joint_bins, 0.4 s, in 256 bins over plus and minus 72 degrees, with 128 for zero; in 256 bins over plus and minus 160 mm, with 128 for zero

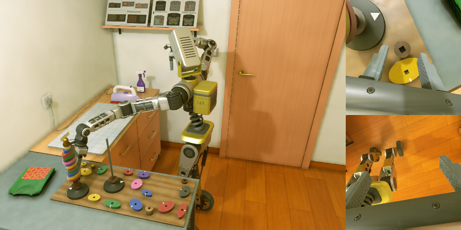R joints 1 118 36 120 -47 103 -136, 273 -298 1256, 0 0 -100, 0 -100 0, 110. L joints 77 12 90 61 108 64 -15, 465 643 951, 18 33 -93, 87 -49 -1, 48. Torso joints 481. Base. Camera -535 1504 1894, 37 -80 -47, -91 -41 -2

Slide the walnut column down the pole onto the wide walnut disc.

128 128 128 128 128 128 128 255 122 131 131 121 130 122 135 111 128 128 128 128
